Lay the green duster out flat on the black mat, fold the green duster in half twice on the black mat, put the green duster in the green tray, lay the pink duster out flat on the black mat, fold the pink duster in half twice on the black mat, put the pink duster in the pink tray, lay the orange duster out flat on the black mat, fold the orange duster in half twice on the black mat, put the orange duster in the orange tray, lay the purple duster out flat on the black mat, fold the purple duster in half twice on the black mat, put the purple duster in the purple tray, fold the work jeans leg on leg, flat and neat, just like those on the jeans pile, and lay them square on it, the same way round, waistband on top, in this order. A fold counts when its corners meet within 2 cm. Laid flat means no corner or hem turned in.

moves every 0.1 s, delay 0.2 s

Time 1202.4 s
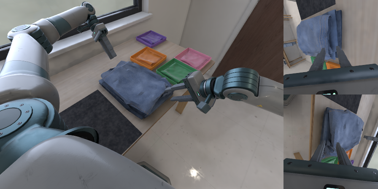C552 R531605334454577544444437553041e638566268 L455606406544579457443561554041e394555355 E532552

R500488501494500494500 L501486497507500506500
R500492501 L501491497
R500496500498500498500
hold
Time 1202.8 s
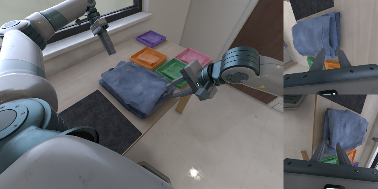C552 R531601335461584537439446558041e634557274 L455601406537586465438551560041e392552353 E532552

hold
hold
hold
hold
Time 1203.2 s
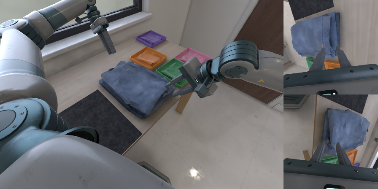C552 R531600335462585536439448559041e634556274 L455600405536587466438550560041e392551353 E532552

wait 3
B504499500
B514497500
R502500500 B527495500
B537493500
B540492500
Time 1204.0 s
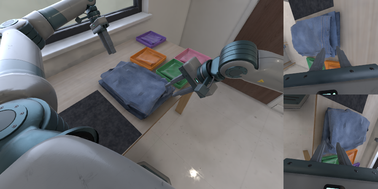C552 R532600336462585536438448559041e636557277 L456600406537587466438550560041e395552356 E532552

B536493500
B526495500
B512498500
hold
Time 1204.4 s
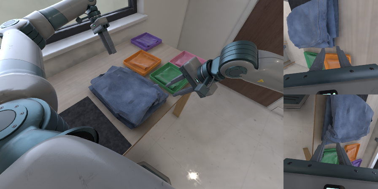C552 R531601335462585536439448559041e633556274 L455601405536587465437550560041e391551353 E532552

hold
hold
hold
hold
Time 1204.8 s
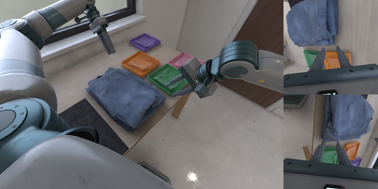C552 R531600335462585536438448559041e634556275 L455600405537587466438550560041e392552353 E532552

hold
hold
hold
hold
